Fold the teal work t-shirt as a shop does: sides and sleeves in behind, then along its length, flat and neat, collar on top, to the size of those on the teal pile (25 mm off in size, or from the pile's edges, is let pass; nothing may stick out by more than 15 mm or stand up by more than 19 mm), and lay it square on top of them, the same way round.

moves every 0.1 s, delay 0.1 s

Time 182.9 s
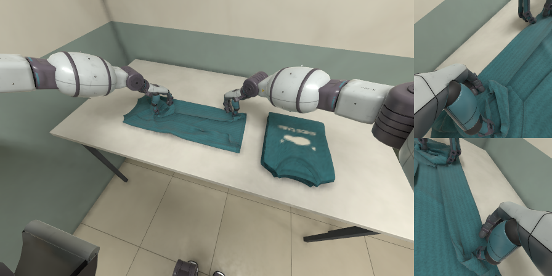C553 R530657410503600494449507586022t521537653i530579654m506579654e603559304 L435657420497600495441494420075t521490653i530395655m505394654e360546323 E517553

R501501498t500497500i500503501 L499501498t500501500i500499500m500499500
R501501498t500495500i500505501m500504500 L499501498t500504500i500496500m500496500
R501501498m500502500 L499500498t500501500i500499500m500499500
R501501498t500494500i500506500m500504500 L499500498t500504500i500496500m500496500e499496499
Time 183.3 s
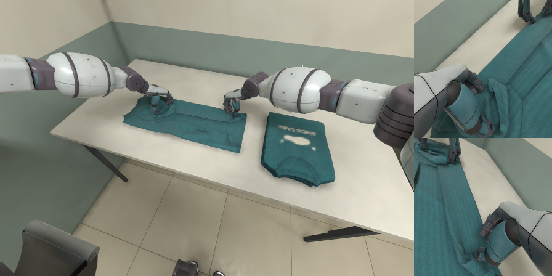C553 R531657410503600494449507586029t521533653i530583655m505583654e604559303 L434657419497600495441494420080t521492653i530392655m505391654e359546323 E517553

R501501498t501497500i500504500m500501500 L499501498501500500500t500502500i500499500m500498500
R501501498t501494500i500507500m500504500 L499501499t500505500i500495500m500495500
R501501498501500500500t501496500i500505500m500502500 L498502498t500502500i500499500m500499500
R501501498t500494500i500507500m500505500 L498500498t500505500i500496500m500496500
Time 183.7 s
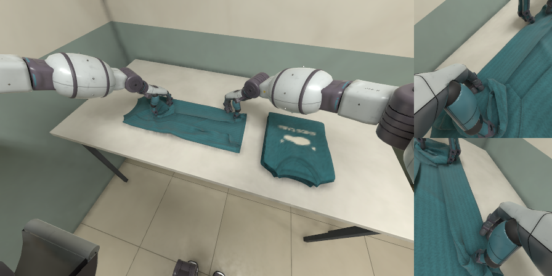C553 R531657409503600495449506586039t522528653i530588655m505586654e605558303 L434657419497600496441495420087t521495653i530388655m505388654e359545322 E517553

R501501498m500503500e502497500 L498500498i500498500m500498500
R501501499500499501500t500494500i500507500m500504500e502497500 L499500498t500507500i500495500m500495500
R501501499e502499499 L499501498t500503500i500498500m500498500
R502501499500500500500t500495500i501507500m500504500e503500497 L499500499t500505500i500496500m500496500
